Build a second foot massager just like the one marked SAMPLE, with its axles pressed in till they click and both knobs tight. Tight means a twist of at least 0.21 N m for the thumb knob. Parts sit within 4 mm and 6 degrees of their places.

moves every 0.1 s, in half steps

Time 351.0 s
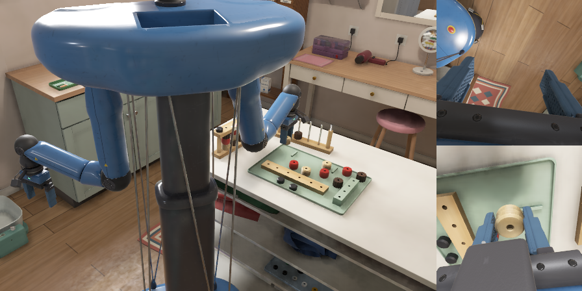C532 R579723625501600499560500580039e534684560 L343730524499600500409499542094e418689505

R535458564500496500500
R533456562
R531458557
R528462551500498500500
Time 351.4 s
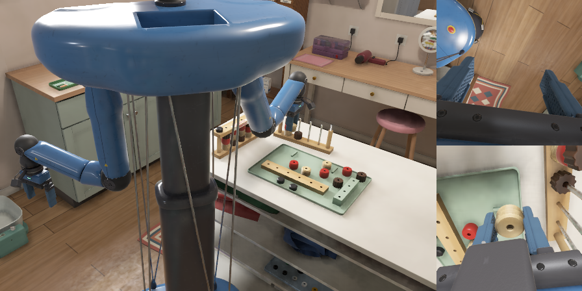C532 R586714639500600499559501581039e543676573 L343730524499600500409499542094e418689505

R524466545
R520472539
R518482535502498498500
R519490533
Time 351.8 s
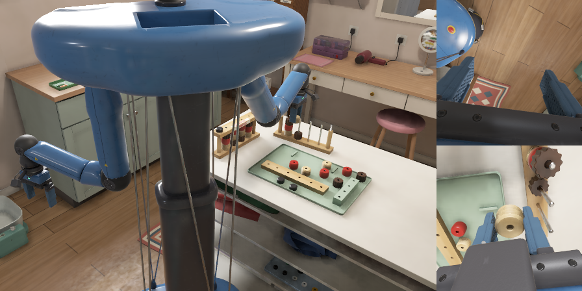C532 R591709647501600499557500582039e548669582 L343730524499600500409499542094e418689505

R519496531500500500500
R521500531
R523500531
R523500533
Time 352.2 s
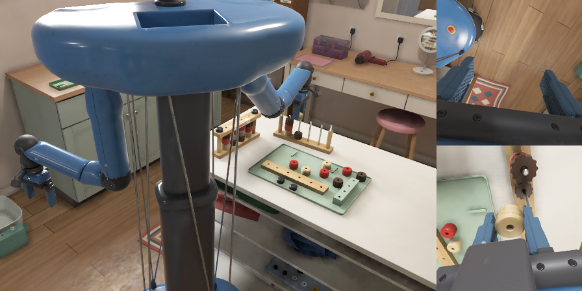C532 R596709654501600499557501582039e552663588 L343730524499600500409499542094e418689505

R521500531
R517500525
R513500517
R510500508
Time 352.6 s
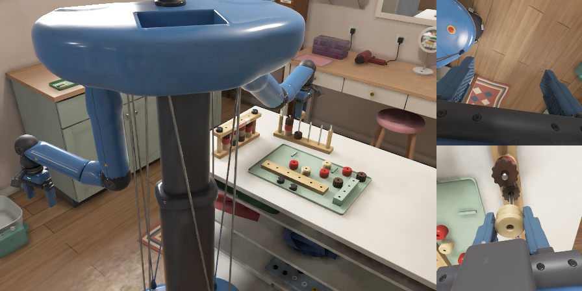C532 R599709659501600499557500582039e555656593 L343730524499600500409499542094e418689505

hold
R502498502
hold
hold
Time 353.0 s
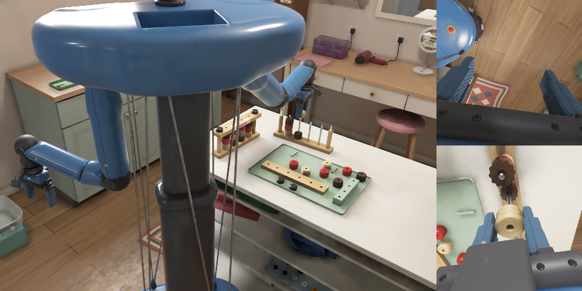C532 R600709660501600499557500582039e556655594 L343730524499600500409499542094e418689505

R500502500
R500504500
R500504500
R500504500
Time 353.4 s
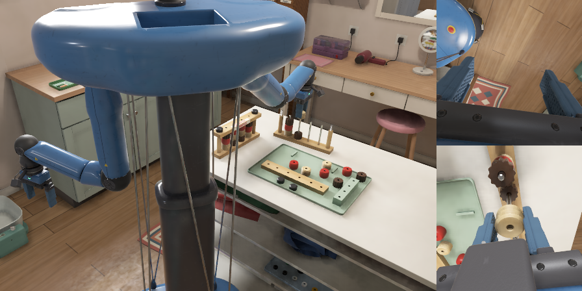C532 R600710660501600499557500582039e556655594 L343730524499600500409499542094e418689505

R500504500
R500506500
R500508500
R498510500
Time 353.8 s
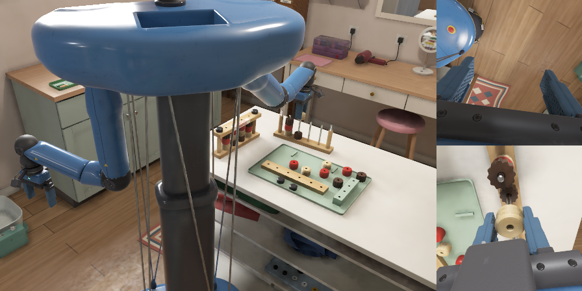C532 R600711660501600499557500582039e556655594 L343730524499600500409499542094e418689505

R498510500
R500510500
R500506500
R500504500
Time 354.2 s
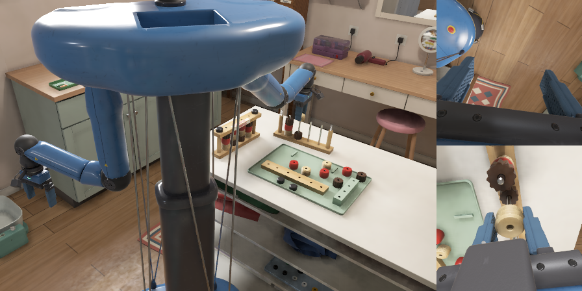C532 R600713660501600499557500582039e556655594 L343730524499600500409499542094e418689505

hold
R500500500
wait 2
R500504500
R502512498
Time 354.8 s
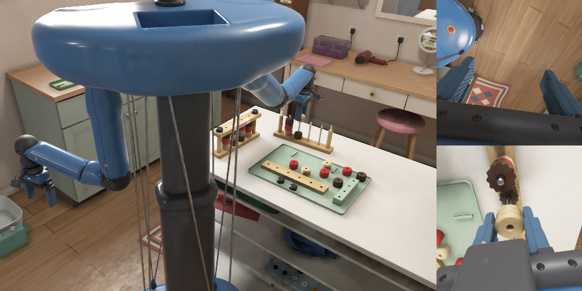C532 R600714660501600499557500582039e556655594 L343730524499600500409499542094e418689505

R500524500
R500534500
R500540500
R500540500
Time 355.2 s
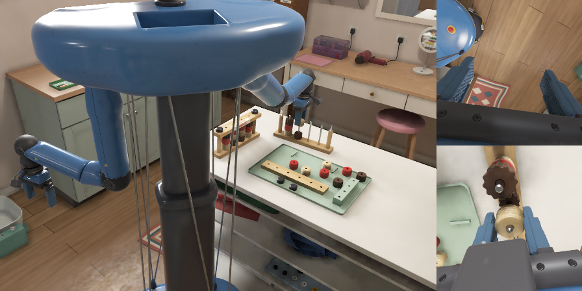C532 R600721660501600499557500582039e556655594 L343730524499600500409499542094e418689505

R500538500
R500534500
R500526500
R500516500
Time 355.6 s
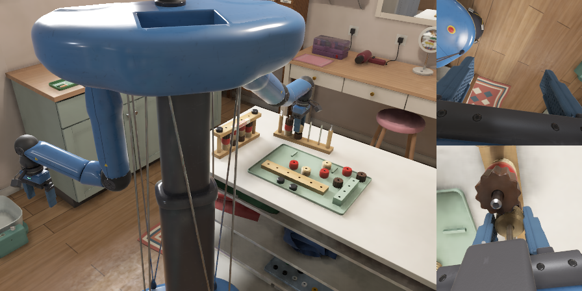C532 R600729660501600499557500582039e557653595 L343730524499600500409499542094e418689505

R500508500
hold
hold
R500498500500500500515
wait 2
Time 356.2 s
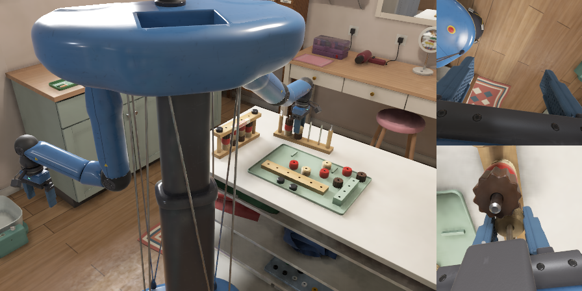C532 R600730660501600499557500582039e557653595 L343730524499600500409499542094e418689505

hold
hold
hold
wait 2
R500494500
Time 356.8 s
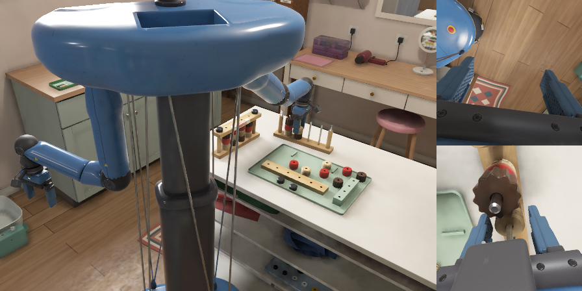C532 R600730660501600499557500582054e557653595 L343730524499600500409499542094e418689505

R500484500
R500470500
R498458500
R498448500
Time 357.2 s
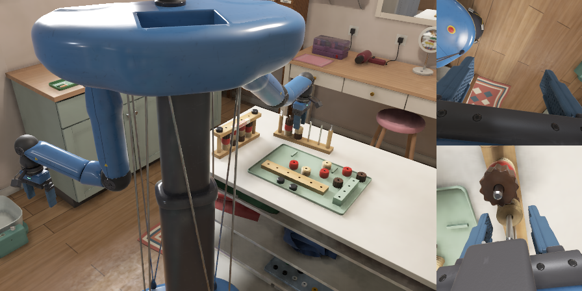C532 R599722660501600499557500582054e556655594 L343730524499600500409499542094e418689505

R496442500
R496448496
R494460492
R489474481
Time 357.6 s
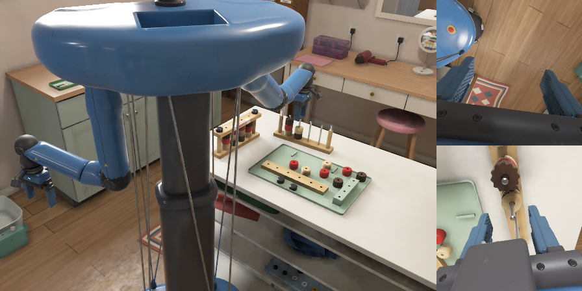C532 R598712659501600500557500582054e555657593 L343730524499600500409499542094e418689505

R483486473
R478496463
R472502455
R472508445
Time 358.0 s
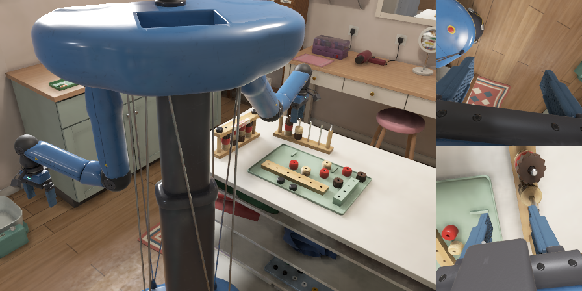C532 R593711650501600500557500582054e550665586 L343730524499600500409499542094e418689505

R477512441
R485518437500502500500
R491524436
R491530432498502502500
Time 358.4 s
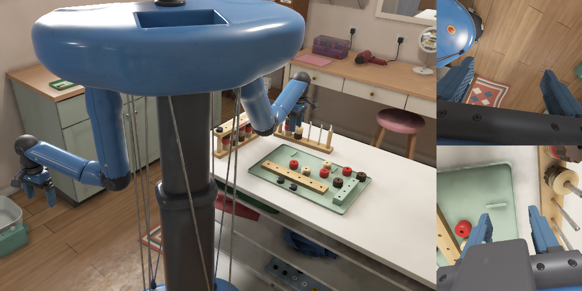C532 R590716636501600500558499581054e545675574 L343730524499600500409499542094e418689505

R491532428498504502500
R491534426500504500500
R491534426
R493534428500502500500
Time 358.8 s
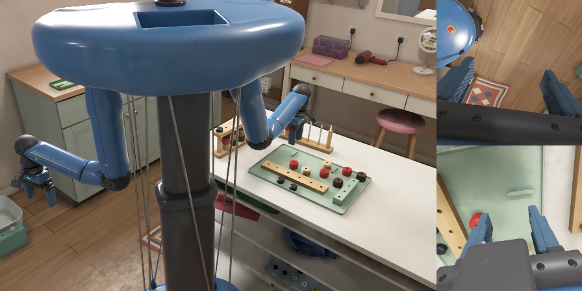C532 R588723619501600500560500580054e539682561 L343730524499600500409499542094e418689505

R495536430498504500500
R493534434
R491528440500502500500
R492522452500502500500
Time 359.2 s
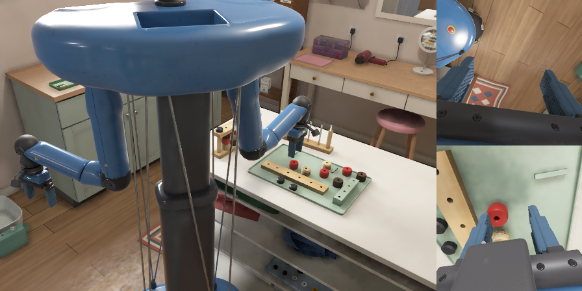C532 R586730605501600500562500578054e532686550 L343730524499600500409499542094e418689505

R496516462
R499512474
R499508484
R498504492
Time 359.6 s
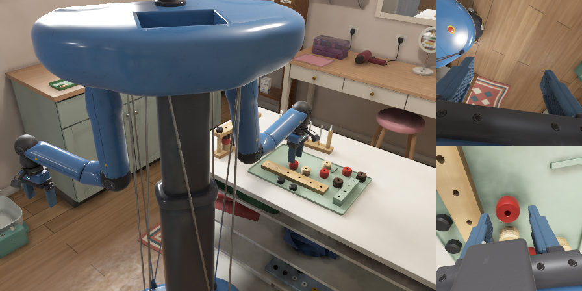C532 R585732600501600499562500578054e529687546 L343730524499600500409499542094e418689505

hold
R500500500500502500500
hold
hold
R500504500
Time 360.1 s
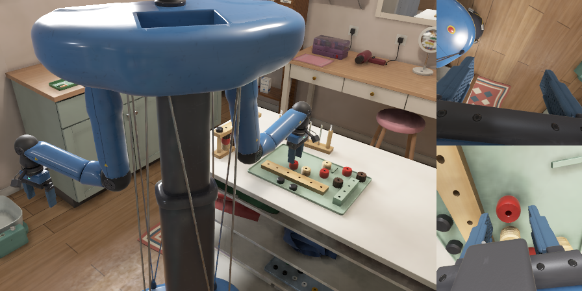C532 R585733600501600499563500578054e529687545 L343730524499600500409499542094e418689505

R500512500
R498518500
R498524500
R498526498
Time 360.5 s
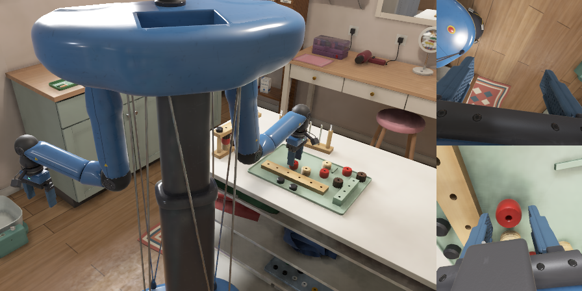C532 R585736600501600499563500578054e528687545 L343730524499600500409499542094e418689505

R500526498
R500520498
R498512500
hold
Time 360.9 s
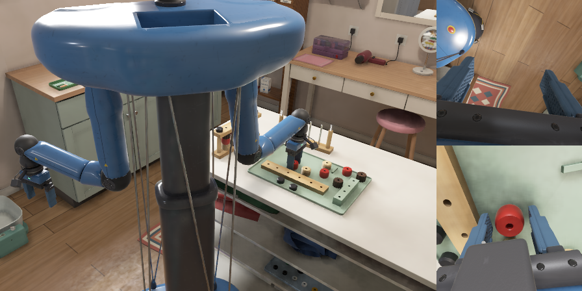C532 R585741600501600499563500578054e528688544 L343730524499600500409499542094e418689505

R500500500
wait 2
R500500500500500500460
R500500500500500500460
R500500500500500500460
R500500500500500500460
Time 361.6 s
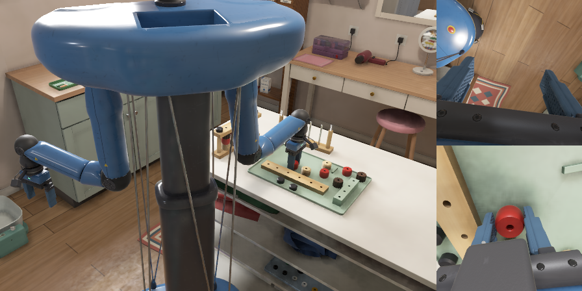C532 R585741600501600499563500578039e528688544 L343730524499600500409499542094e418689505

R500500500500500500490
R500498500500500500490
R500498500500500500490
R500500500
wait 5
R500492500
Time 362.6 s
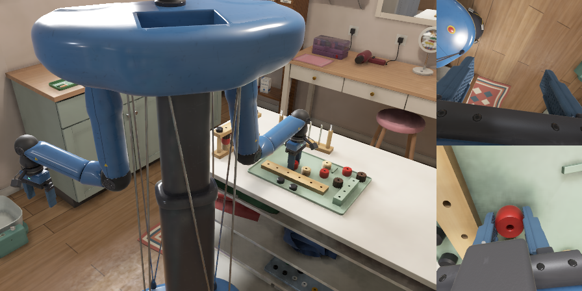C532 R585741600501600499563500578038e528688544 L343730524499600500409499542094e418689505

R500484500
R502472500
R502462500
R500458504
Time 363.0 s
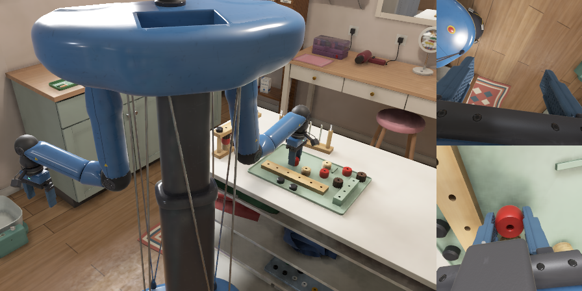C532 R585735600501600499563500578038e528688545 L343730524499600500409499542094e418689505

R500462508
R501470518500498500500
R501478528
R502484540500498502500
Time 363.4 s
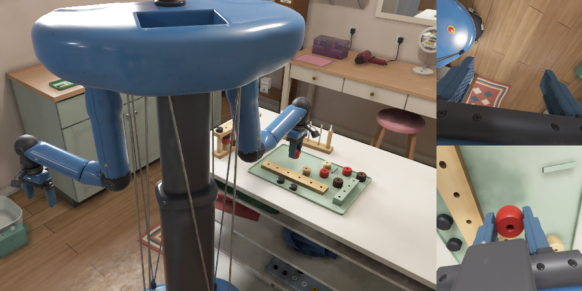C532 R585729604501600499562500578038e531687548 L343730524499600500409499542094e418689505

R506486550
R507484560500498500500
R507478568500496500500
R509472574500496500500
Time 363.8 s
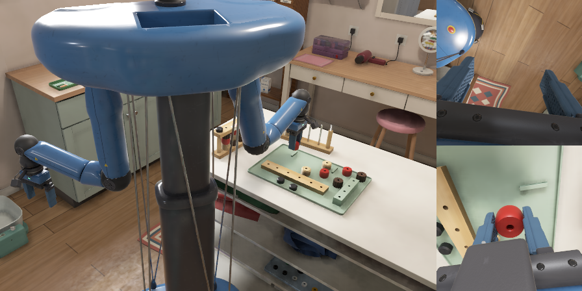C532 R587725617500600499560501580038e537684558 L343730524499600500409499542094e418689505

R511466577
R509462572502498500500
R505458568502496500500
R505456566
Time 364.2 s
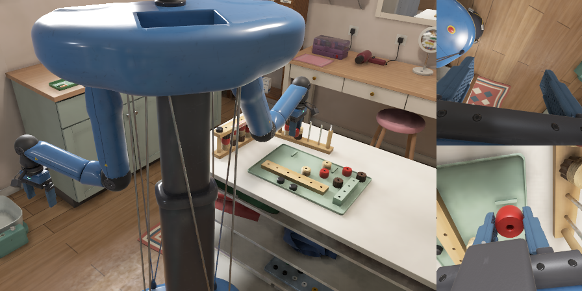C532 R589717633500600499559500581038e543677571 L343730524499600500409499542094e418689505

R505458562500498500500
R506468552
R506476542
R510482534502498498500
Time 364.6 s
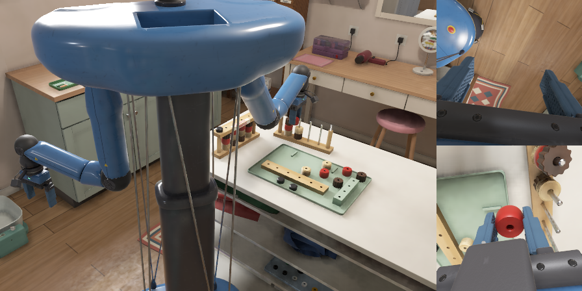C532 R590710645500600499558501581038e548670581 L343730524499600500409499542094e418689505

R515488533
R519496531500500500500
R523498531
R525500531
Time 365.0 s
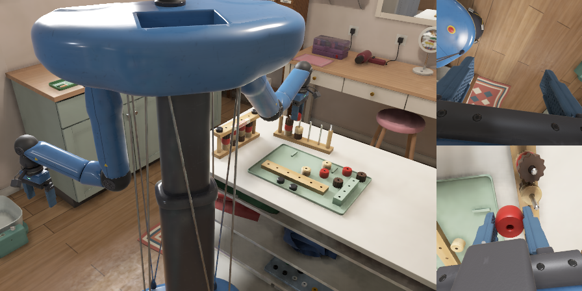C532 R594708652501600499557501582038e551664587 L343730524499600500409499542094e418689505

R527502533
R523504529
R519504523
R513502515
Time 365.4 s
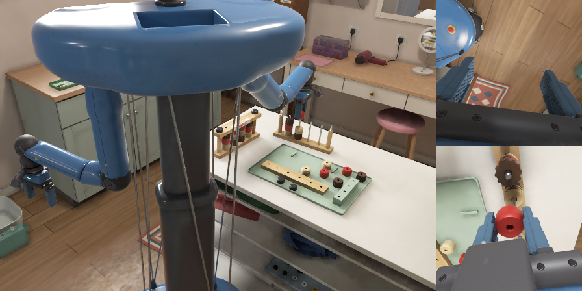C532 R599709659501600499557500582038e555657593 L343730524499600500409499542094e418689505

R506498508
R502498504
hold
hold
hold
